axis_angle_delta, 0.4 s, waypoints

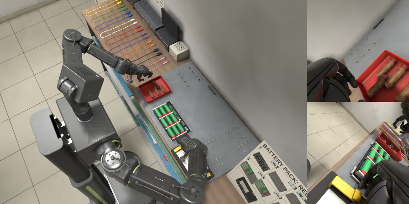R 402 -167 36, 0 4 -100, -8 100 4, 15, tips 14 20 91, 14 59 92, 6 36 62, -8 34 56, -18 33 50. L 430 271 101, 10 -1 -99, -99 10 -10, 13, tips 14 -21 90, 14 -57 92, 5 -36 62, -9 -34 55, -18 -32 50. Base. Camera 103 -617 1370, 19 49 -85, 88 -47 -7

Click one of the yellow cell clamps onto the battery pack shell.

right position: 0.0 0.0 0.0; gripper: 0.5; thumb: 0.1 0.5 0.0; index: 0.2 -1.0 0.0; middle: 0.0 0.0 0.0; ring: 0.0 0.0 0.0; little: 0.0 0.0 0.0
left gripper: 1.2; thumb: 0.0 0.0 0.0; index: 0.0 0.0 0.0; middle: 0.0 0.0 0.0; little: 0.0 0.0 0.0
base: 0.0 0.0 0.0
